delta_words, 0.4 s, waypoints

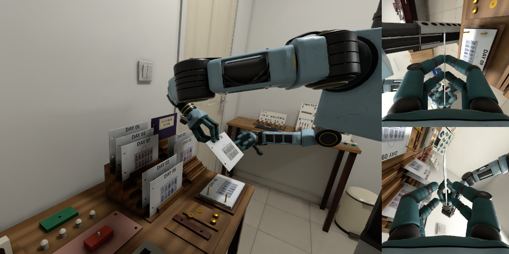R 235 278 750, -63 -10 -77, 49 -82 -30, 24, tips 18 -20 131, 19 20 131, -19 20 131, -19 -20 131. L 104 233 648, 67 62 -40, -53 78 32, 0, tips 19 4 130, 19 -7 130, -19 -7 130, -19 4 130. Base. Camera 454, 2 28 96, 100 -8 0

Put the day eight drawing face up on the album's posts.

R close 1t500500500i500499500m500499500r500501500 L right 10 down 8 near 8 tipnear 2 tipright 3t500472480i500541463m500540464r500461464 B500500500
